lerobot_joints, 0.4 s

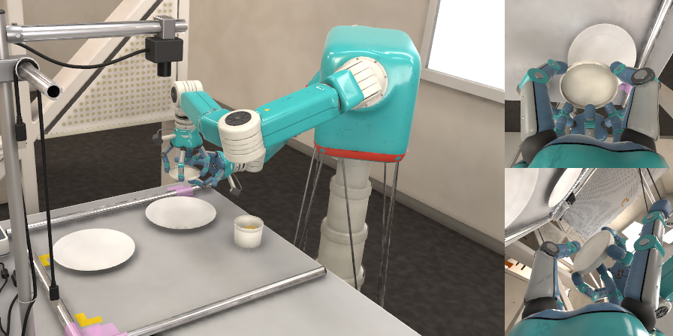R joints 36 -6 -68 70 -68 -26 98, 441 222 154, 67 74 0, 0 1 100, 36, tips 0 -25 123, 92 0 112, 0 24 123, -93 0 111. L joints 55 51 -54 102 -107 94 60, 456 241 164, 0 -1 -100, 100 6 0, 80, tips 0 47 123, 47 0 123, 0 -46 123, -46 0 123. Torso joints 471. Camera 98 1638 792, 12 -91 -39, -99 -16 7
{"right_j1.pos": 36.1, "right_j2.pos": -5.5, "right_j3.pos": -67.6, "right_j4.pos": 69.9, "right_j5.pos": -67.5, "right_j6.pos": -26.3, "right_j7.pos": 97.9, "right_grip.pos": 28, "right_thumb_x.pos": 0.0, "right_thumb_y.pos": -24.9, "right_thumb_z.pos": 123.0, "right_index_x.pos": 92.2, "right_index_y.pos": 0.0, "right_index_z.pos": 112.1, "right_middle_x.pos": 0.0, "right_middle_y.pos": 24.3, "right_middle_z.pos": 122.9, "right_ring_x.pos": -93.3, "right_ring_y.pos": 0.0, "right_ring_z.pos": 111.1, "left_j1.pos": 55.5, "left_j2.pos": 50.7, "left_j3.pos": -53.5, "left_j4.pos": 101.9, "left_j5.pos": -106.8, "left_j6.pos": 94.2, "left_j7.pos": 60.4, "left_grip.pos": 63, "left_thumb_x.pos": 0.0, "left_thumb_y.pos": 47.2, "left_thumb_z.pos": 123.1, "left_index_x.pos": 46.9, "left_index_y.pos": 0.0, "left_index_z.pos": 122.8, "left_middle_x.pos": 0.0, "left_middle_y.pos": -46.0, "left_middle_z.pos": 123.0, "left_ring_x.pos": -46.2, "left_ring_y.pos": 0.0, "left_ring_z.pos": 123.0, "t1.pos": 471.1}

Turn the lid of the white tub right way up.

{"right_j1.pos": 36.2, "right_j2.pos": -5.7, "right_j3.pos": -67.5, "right_j4.pos": 69.6, "right_j5.pos": -67.7, "right_j6.pos": -26.3, "right_j7.pos": 98.1, "right_grip.pos": 20, "right_thumb_x.pos": 0.0, "right_thumb_y.pos": -19.0, "right_thumb_z.pos": 123.0, "right_index_x.pos": 95.6, "right_index_y.pos": 0.0, "right_index_z.pos": 108.9, "right_middle_x.pos": 0.0, "right_middle_y.pos": 18.9, "right_middle_z.pos": 123.0, "right_ring_x.pos": -96.6, "right_ring_y.pos": 0.0, "right_ring_z.pos": 108.0, "left_j1.pos": 55.4, "left_j2.pos": 50.7, "left_j3.pos": -53.5, "left_j4.pos": 101.9, "left_j5.pos": -106.8, "left_j6.pos": 94.2, "left_j7.pos": 60.4, "left_grip.pos": 51, "left_thumb_x.pos": 0.0, "left_thumb_y.pos": 35.6, "left_thumb_z.pos": 122.1, "left_index_x.pos": 27.9, "left_index_y.pos": 3.0, "left_index_z.pos": 119.8, "left_middle_x.pos": 0.0, "left_middle_y.pos": -27.4, "left_middle_z.pos": 120.4, "left_ring_x.pos": -28.2, "left_ring_y.pos": 3.0, "left_ring_z.pos": 120.0, "t1.pos": 471.1}
